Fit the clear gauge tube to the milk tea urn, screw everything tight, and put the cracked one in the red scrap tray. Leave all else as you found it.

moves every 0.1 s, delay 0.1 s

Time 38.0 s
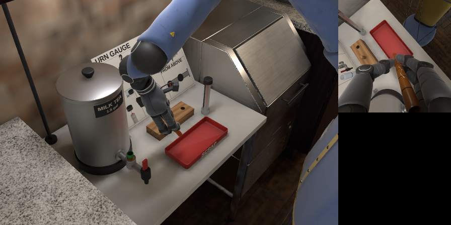C541 R499681448539590518514513402000t500490676i515511678m485514678e555544480

R522510512502484491500e491505483
R522510512502484491500e491505482
R522510512502484490500e490506482
R522510512502484490500e489508486
R521511512502484491500e491507485
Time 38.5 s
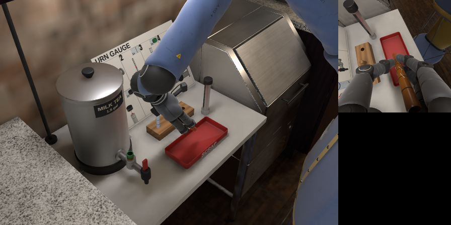C541 R511687456547582533545510411000t500490676i515511678m485514678e552545471

R521512511502484491500e494504479
R521512511502484491500e495503476
R521512511502485491500e494503477
R517509509501487492500e495503481
R514506506501489494500
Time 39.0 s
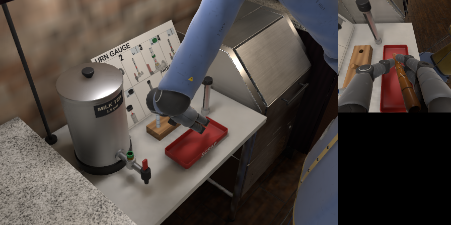C541 R522693463548573549570503428000t500490676i515511678m485514678e549547461

R508502503501494497500t500507498i500496498m500494498
Rt500505498i500497498m500495498
R500499499
Ri500497499
R500500499t500505498
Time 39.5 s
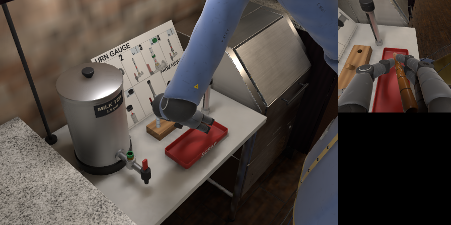C541 R525695465547571553575500434001t500490676i515511677m485514678e548547457

R500504500t500504499i500498500m500496499e494507507
R499510501500501500500t500503499m500497499e488514514
R499515502e483520520
R499517503500501500500t500503499i500498499m500497499e484520518
R500513502500501500500
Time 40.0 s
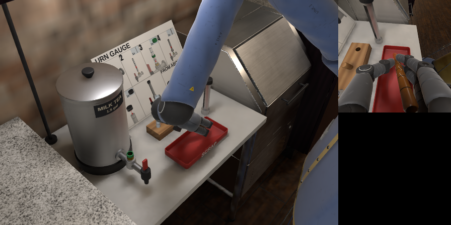C541 R524700466547571552574500433001t500489677i515512678m485515678e544552462

R500508499
R500505497i500499499
R499505496
R498506497
R498506497
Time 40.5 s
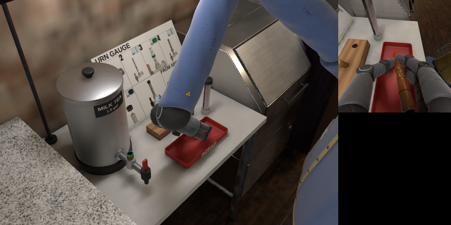C541 R523705465548571552574500432002t500489677i515512678m485515678e540557465

R498506497
R498506497
R498507497
R499508497
R499509497
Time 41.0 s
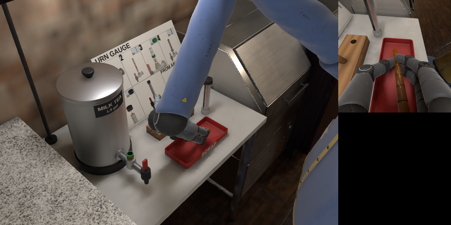C541 R522708464548570552574500432002t500489677i515510676m485517679e538560463

R500508498i500503503
R500505499i500506504
hold
hold
R501499499500500500500
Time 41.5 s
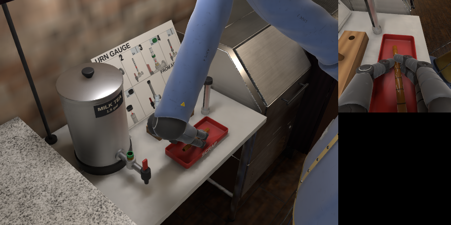C541 R521711463548570552574500432002t500489677i515506675m485520680e536563463

hold
hold
hold
R501499499500500500500
hold
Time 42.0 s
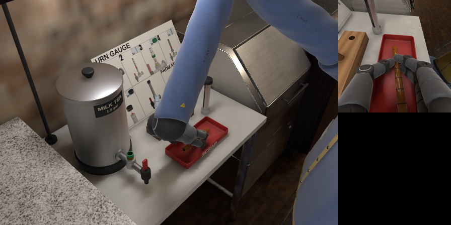C541 R522711463548570553574500433002t500489677i515506675m485520680e536563462

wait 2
Ri500506503
R501500500499501501500t500502499i500503501m500496498
R501501501499501502500t500499500i500501500m500501500
R501500501499501502500t500498500i500502500m500502500
R501499500499500501500t500497500i500504501m500503500
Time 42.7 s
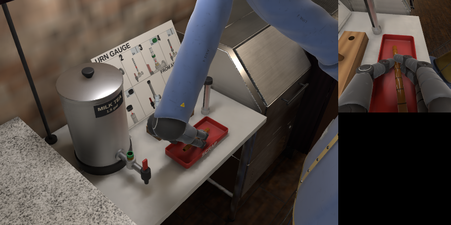C541 R522711463548570553573500432003t500488677i515506675m485520680e536563463

R501494500t500496500i500506501m500504500
R500488500t500490500i500513502m500508499
R501479499500503502500t500487499i500515502
R501474498500506503500m500502498
R498474499499510506500i500508502m500499499
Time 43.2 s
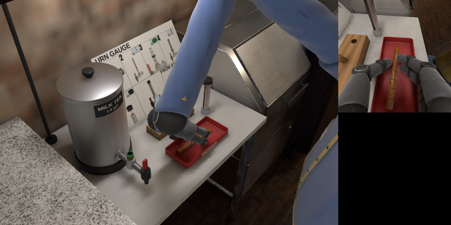C541 R522706464548571551572501431021t500478677i515517676m485527679e539559465

R495476500499514508500t500498500
R493477502499517509500e515489531
R491479501499517509500
R489480501499516509500
R488481501499516509500
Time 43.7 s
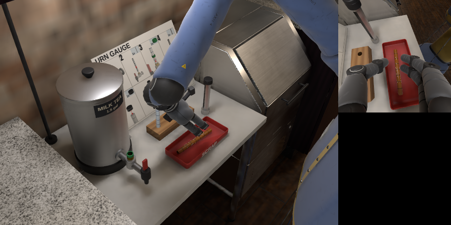C541 R518694464548579538552509415031t500472676i515525678m485526678e548551480

R488483501499516509500
R488483502499517509500
R487483502498517509500
R486482502498516509500
R487483501499516509500e516499528
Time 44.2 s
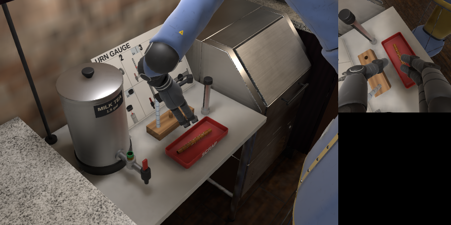C541 R511685465543588521521513403031t500472676i515525678m485526678e556550499

R488483500499516510500
R487484500499516510500
R486484501499516510500
R485484503499517509500
R486484505499516509500
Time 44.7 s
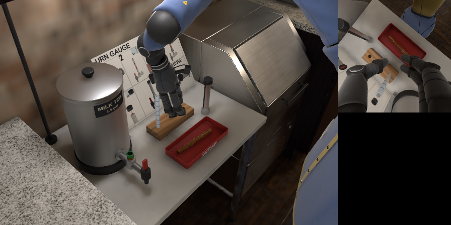C541 R503676466530595508489512401031t500472676i515525678m485526678e565550514

R486485506499516510500
R486486507498516510500e517506527
R485488508498516510500
R485489509499516510500
R485491510499516510500
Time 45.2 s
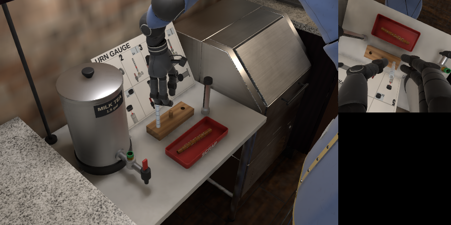C541 R495669469514599499458505409031t500472676i515525678m485526678e574552528

R487493512499516509500
R489494514499516509500
R491496513499514509500e514507520
R495497507e509504512
R498498501500502502500
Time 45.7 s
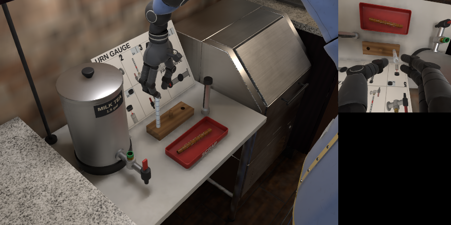C541 R487666477497600495434494425031t500473676i515525678m485526678e581556540

hold
hold
R502507498t500496500i500505500m500503500
R502516498
R501525498t500497500m500503500
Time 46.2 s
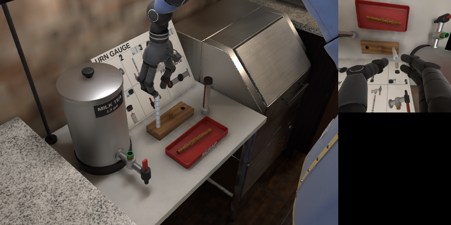C541 R487667477495600495432493427032t500472676i515526678m485526678e581557541

R500531499e489516506
R499537498e486518506
R499539498e485521507
R500536499e486521507
R501531499e489519507
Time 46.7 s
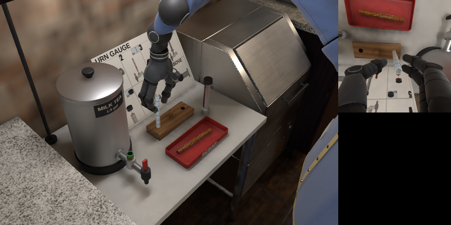C541 R486685477496600495432493427038t500469676i515530678m485529678e575566544

R502523498e492515505
R502518498
R501509498
hold
R501498499
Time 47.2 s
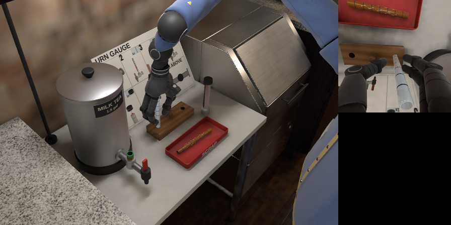C541 R487698477495600495432493427038t500469676i515530678m485529678e571572546

hold
hold
R500499499
R500499500
hold
hold
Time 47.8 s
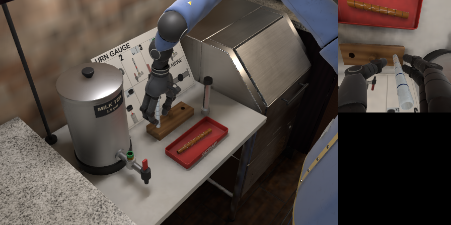C541 R487698477495600495432493427038t500469676i515530678m485529678e571572546

hold
Rt500504502i500496501m500496501
hold
Rt500505502i500496501m500495501
Rt500507500i500494500m500494500
Rt500509500i500494500m500493500
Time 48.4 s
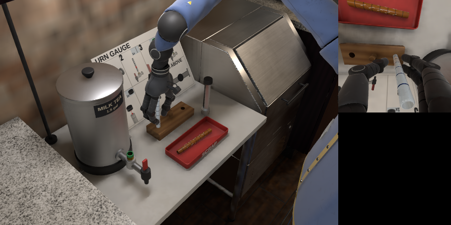C541 R487698477495600495432493427030t500473679i515526679m485525679e571572546

Rt500509499i500493499m500493499
Rt500509499i500493499m500493499
Rt500508498i500493499m500494499
Rt500505499
hold
